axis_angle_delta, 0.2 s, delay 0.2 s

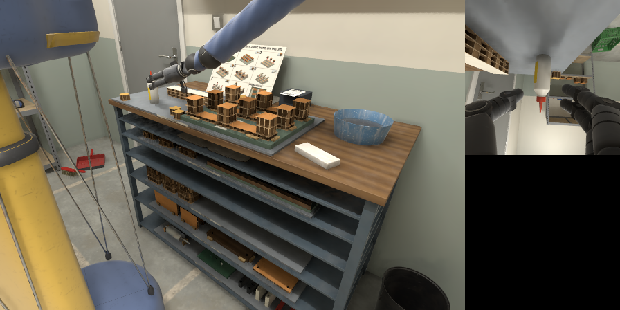R 598 -83 1004, 39 83 -40, -91 42 0, 70, tips 0 -47 176, 15 45 178, -15 46 178. Base. Camera -487 -734 1267, 85 24 -46, 27 -96 1

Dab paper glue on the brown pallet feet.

position: 0.2 0.6 -0.6; gripper: 7.0; thumb: 0.0 0.0 0.0; index: 0.0 0.0 0.0; middle: 0.0 0.0 0.0
base: 0.0 0.0 0.0
